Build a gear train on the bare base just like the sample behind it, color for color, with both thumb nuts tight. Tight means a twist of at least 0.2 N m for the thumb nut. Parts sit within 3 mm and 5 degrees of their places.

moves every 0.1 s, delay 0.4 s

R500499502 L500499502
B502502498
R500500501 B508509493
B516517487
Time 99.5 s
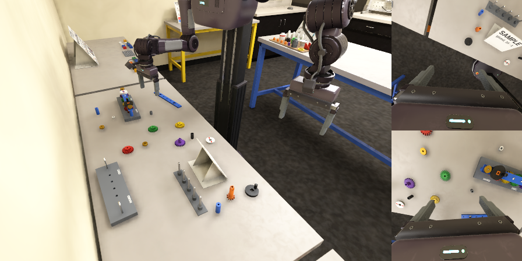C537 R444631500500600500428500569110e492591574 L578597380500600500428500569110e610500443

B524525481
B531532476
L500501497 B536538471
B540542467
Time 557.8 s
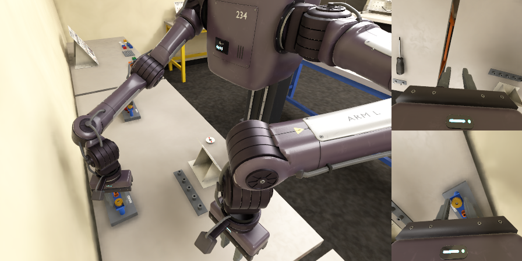C537 R438659357499600499400499491033e461576429 L520628305499600500440500580028e590537309

R501499502499500500496
hold
R500499502500500500496
hold
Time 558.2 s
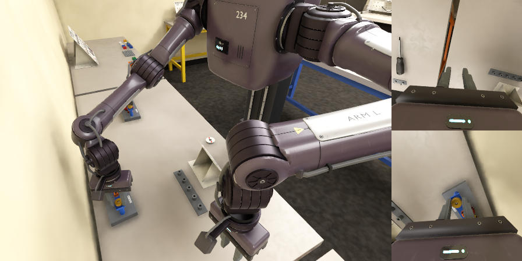C537 R438660357499600500400499491025e461575429 L520628305499600500440500580028e590537309

hold
R500499502500500500505
hold
hold
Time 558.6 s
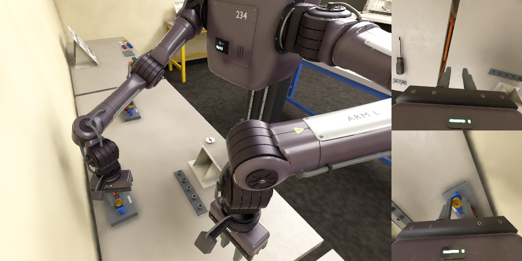C537 R438660357500600499400499491024e461576429 L520628305499600500440500580028e590537309

hold
hold
hold
R501499503
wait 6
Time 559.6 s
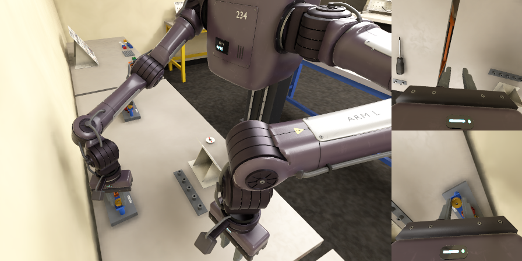C537 R438660357500600499400500491024e461576429 L520629305500600500440500580028e590537309

R501499502
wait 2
R500499502500508501500
R500499502500523500500
R500499502500534500500
R500499502500538500500
R501498502500539500500
R501498502500539500500
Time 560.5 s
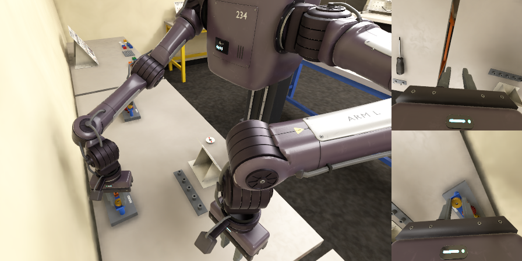C537 R438660357499600499400499508024e461576429 L520628305499600500440500580028e590537309

R501498502500538500500
R501498502500538500500
R501498502500538501500
R501498502499538501500
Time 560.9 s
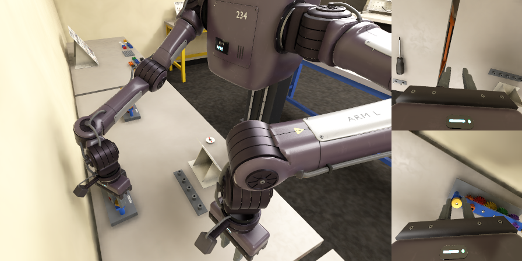C537 R438660357499600500422499563024e464580430 L520629305500600500440500580028e590537309

R501498502499538500500
R501498502500538500500
R501498502500538500500
R501499502499538500500
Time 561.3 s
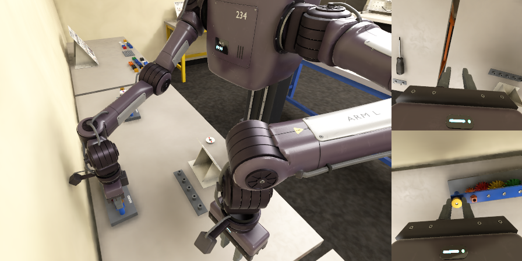C537 R438660357499600501464499593024e466583431 L520628305500600500440500580028e590537309

R500499502499538500500
R500499502500538500500
R500499502500538500500
R500499502499538500500
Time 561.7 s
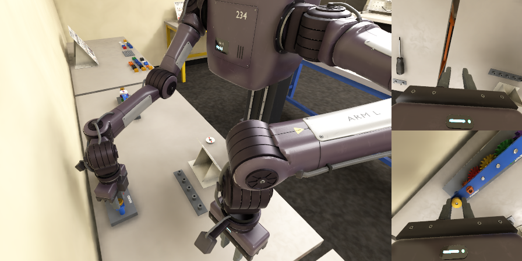C537 R438660357499600501530499595024e473589434 L520628305499600500440500580028e590537309

R500499502499538500500
R500499502500538500500
R500499502500538500500
R500499502500530500500
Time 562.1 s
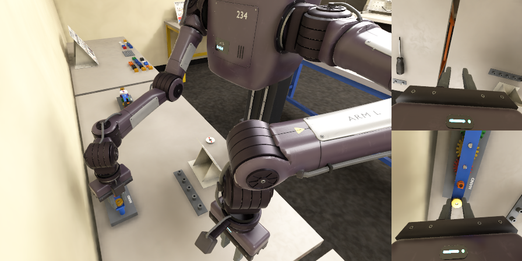C537 R438660357500600501578499562024e478593435 L520628305499600500440500580028e590537309

R500499502500515500500
hold
hold
R500499502500500500514
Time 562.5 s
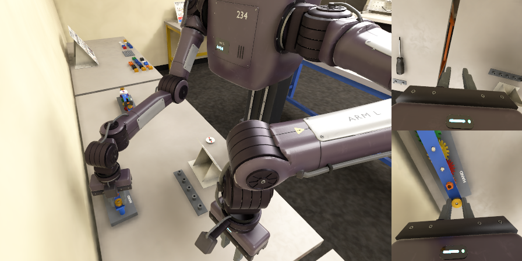C537 R438660357501600501599499516024e481595436 L520628305499600500440500580028e590537309

hold
hold
hold
hold
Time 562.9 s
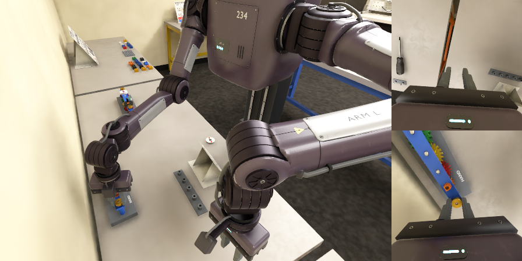C537 R438660357501600501600499507024e482595436 L520628305499600500440500580028e590537309

hold
hold
hold
hold
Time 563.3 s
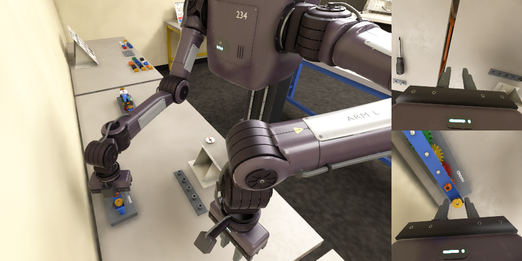C537 R438660357501600501600499507038e482595436 L520628305500600500440500580028e590537309

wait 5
R501499501500494500500
R501499501500482500500
R500499502500473500500
R500499502499470500500
R500499501499470500500
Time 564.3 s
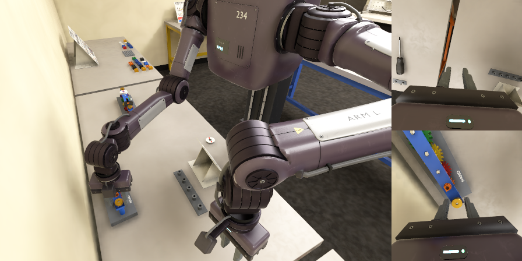C537 R438660357501600501599499512038e482595435 L520628305499600500440500580028e590537309

R500499501500471500500
R501499501500471500500
R501499501500470500500
R500498501500470500500
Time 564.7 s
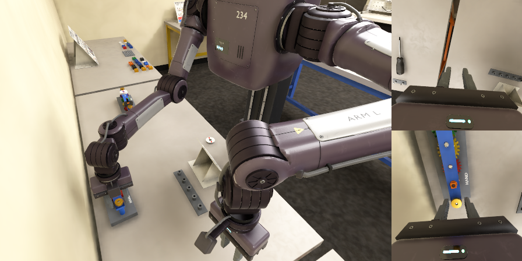C537 R438660357500600501585500553038e480594436 L520628305499600500440500580028e590537309

R500499502500471499500
R501499502500471499500
R500499502500470500500
R500499502500470500500
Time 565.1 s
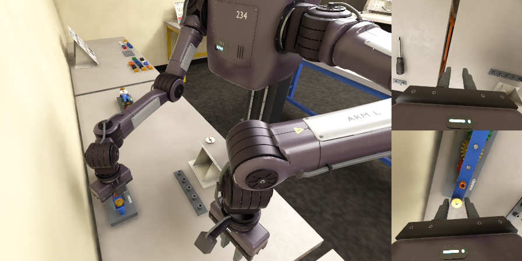C537 R438660357499600501552500586038e477592435 L520628305499600500440500580028e590537309

R500499502500471500500
R501499502500471500500
R501499502500471500500
R501499502500471500500
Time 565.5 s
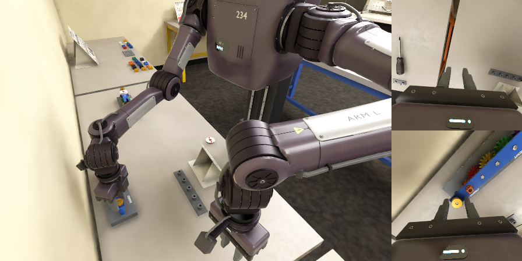C537 R438660357499600501514499599038e474590434 L520628305499600500440500580028e590537309

R500498502500470500500
R500498501500470499500
R501499501500471499500
R501499502500471500500
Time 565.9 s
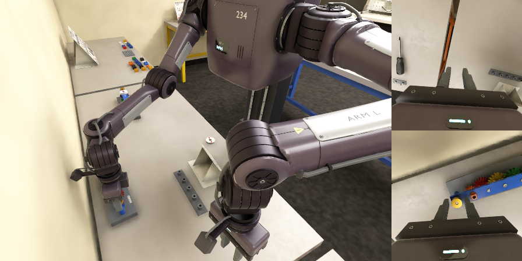C537 R438660357498600500463499593038e470587433 L520628305499600500440500580028e590537309

R500499502499471500500
R500499502500470500500
R501498502500470500500
R501498502500471500500
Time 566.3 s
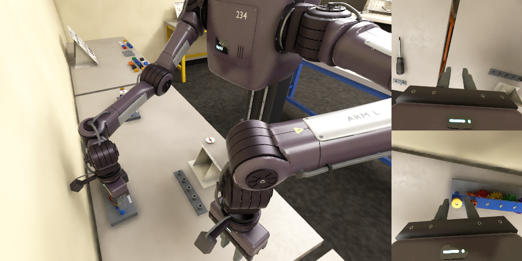C537 R438660357499600500429499570038e467584432 L520628305499600500440500580028e590537309

R500499502500471500500
R501499501500470500500
R501499502500476500500
R501499503500489500500
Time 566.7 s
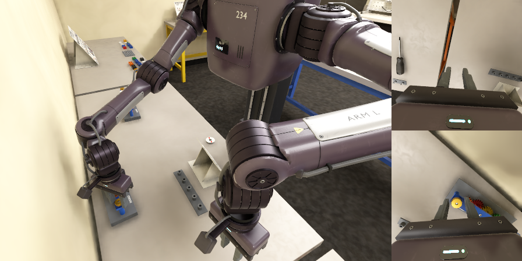C537 R438660357499600499405499531038e464581431 L520628305499600500440500580028e590537309

hold
R501498502500500500500
hold
hold
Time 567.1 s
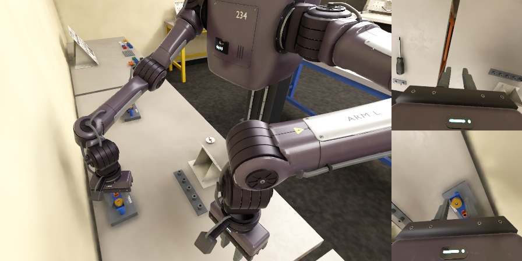C537 R438660357499600499400499492038e462578430 L520628305499600500440500580028e590537309

hold
hold
R501499502499500500496
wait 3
R500499502500500500496
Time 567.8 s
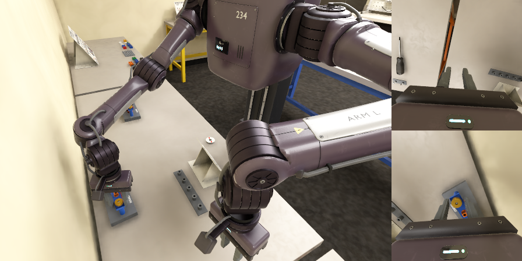C537 R438660357499600499400499492038e462578430 L520628305499600500440500580028e590537309

hold
R501499502500500500496
hold
R501499502500500500496
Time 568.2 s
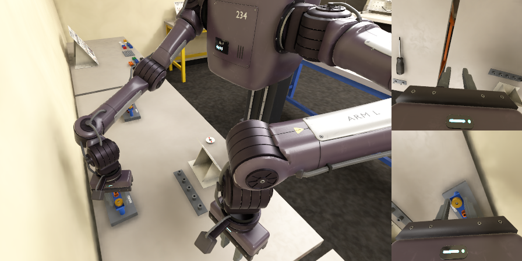C537 R438660357499600499400499492030e462578430 L520628305499600500440500580028e590537309

hold
R500499502500500500496
hold
R500499502500500500496
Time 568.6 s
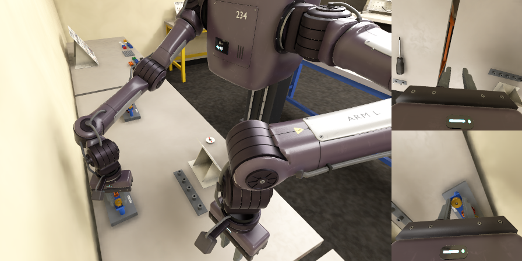C537 R438660357499600499400499492024e462578430 L520628305499600500440500580028e590537309

hold
hold
hold
R501499502
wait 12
R501499502500508500500
R501499502500523500500
R501499502500534500500
R501499502499538500500
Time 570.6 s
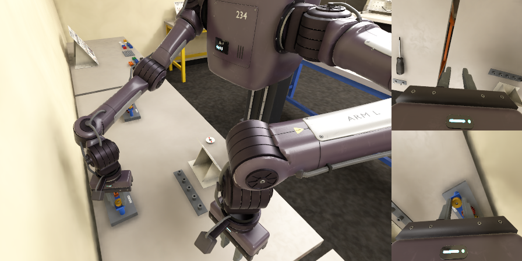C537 R438660357499600499400499492024e462578430 L520628305499600500440500580028e590537309

R501499502499539500500
R501499502500538500500
R501498502500538500500
R500498502500538500500
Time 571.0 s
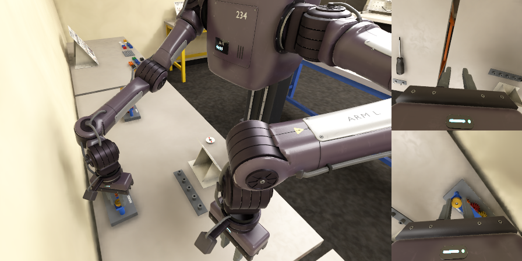C537 R438660357499600500405499530024e465581431 L520629305500600500440500580028e590537309

R500498502500538500500
R500498502499539500500
R500498502499538500500
R500498502500538500500
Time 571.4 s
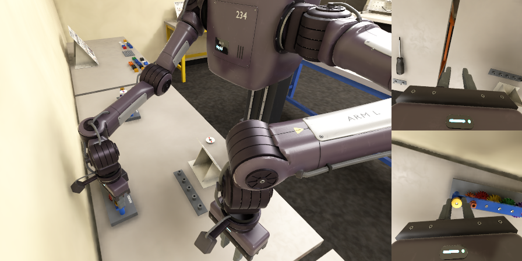C537 R438660357499600500438499579024e469585432 L520629305500600500440500580028e590537309

R500498502500538500500
R500498502500538500500
R500498502500538500500
R500498501500538500500
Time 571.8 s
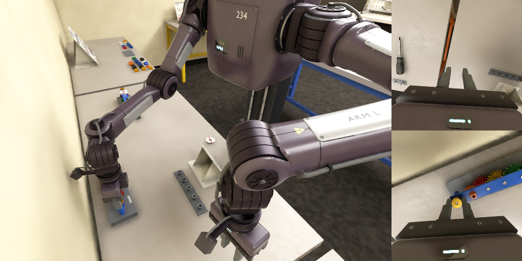C537 R438660357499600501486499599024e473589434 L520628305499600500440500580028e590537309

R500499501500538500500
R500499502500538500500
R500499502499535500500
R500498502500521500500
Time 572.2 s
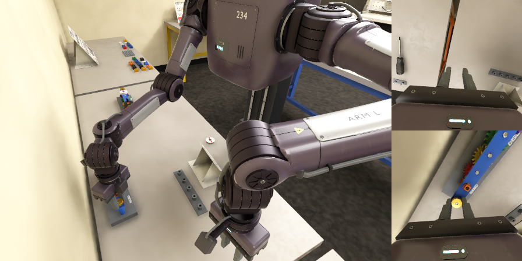C537 R438660357500600501551499586024e479593435 L520628305499600500440500580028e590537309

R500498502500514500500
R500499502500519500500
R500498502500515500500
R500498502500515500500
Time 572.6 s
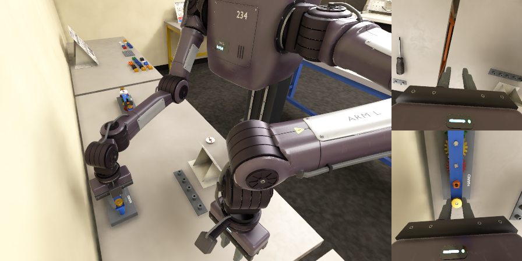C537 R438660357501600501588499547024e482595435 L520629305499600500440500580028e590537309

R501499501500519500500
R501498501500513501500
R500498502500506500500
hold
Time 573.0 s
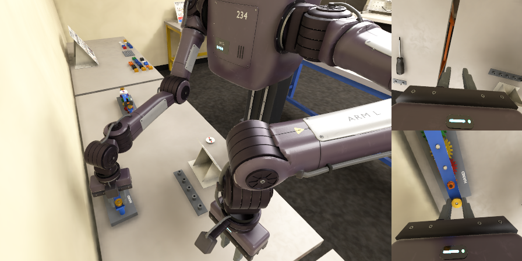C537 R438660357501600501597499525024e483595435 L520629305499600500440500580028e590537309

hold
hold
R500499502500500500515
R500499502500500500513
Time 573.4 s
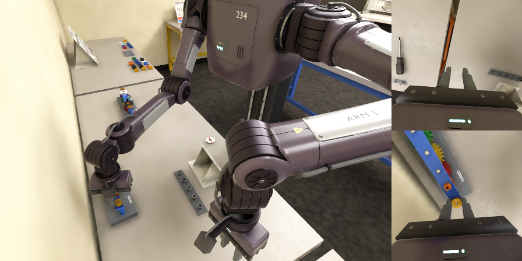C537 R438660357501600501600499508024e484595435 L520628305500600500440500580028e590537309

hold
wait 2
R501499501
hold
hold
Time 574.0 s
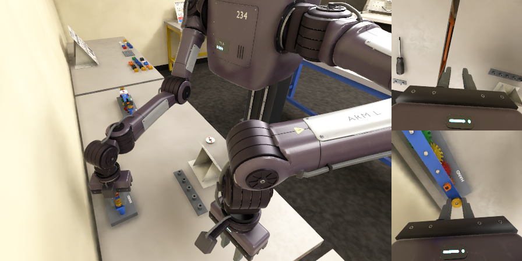C537 R438660357501600501600499508032e484595435 L520628305499600500440500580028e590537309

hold
hold
hold
hold
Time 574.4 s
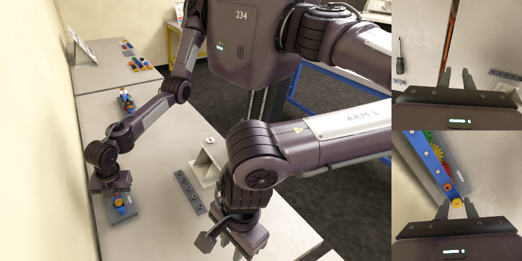C537 R438660357501600501600499508037e484595435 L520628305499600500440500580028e590537309

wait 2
R500499502500493500497
R500500502499485500507
R500500502499480500500
R501499501500475500500
R500499501500469500500e489494497
R500499502500465500500e488493497
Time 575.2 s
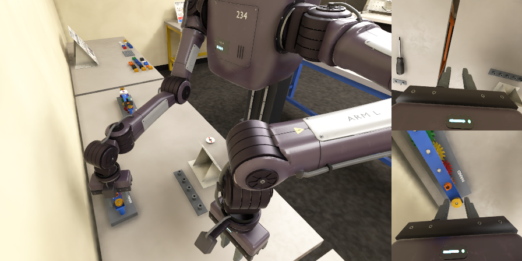C537 R438660357501600501598499519036e483595435 L520628305499600500440500580028e590537309

R500499502500463499500
R500499501499462499500
R501499502499462500500
R501499502500463500500
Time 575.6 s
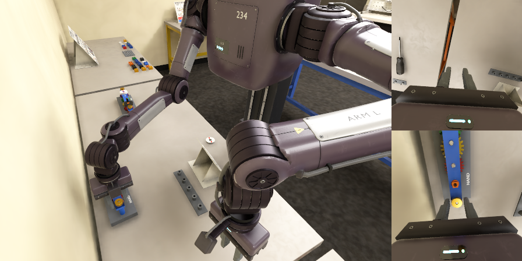C537 R438660357500600501579499561034e480594435 L520628305499600500440500580028e590537309

R501499502500463499500
R500499502500463499500
R500499502500463500500e485487493
R501499502500463500500e484486493
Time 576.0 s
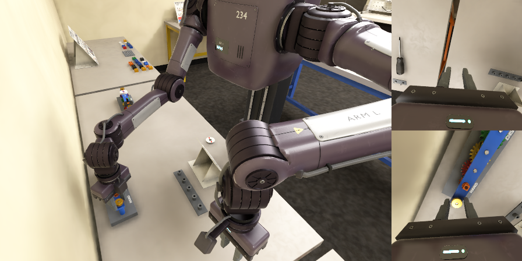C537 R438660357500600501532499595034e477592435 L520628305499600500440500580028e590537309

R501499502500463499500
R500499502500463499500
R500498502499462499500
R501498502499463499500
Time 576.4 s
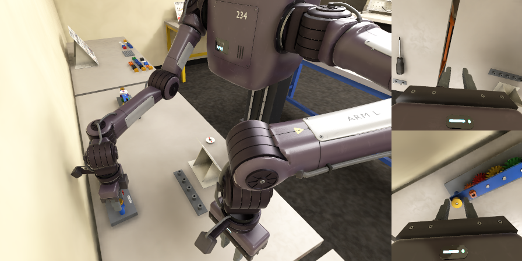C537 R438660357499600501474499596034e471588433 L520629305500600500440500580028e590537309

R501499502500463500500
R501499501500463500500
R500499501500463500500
R500499502500462500500
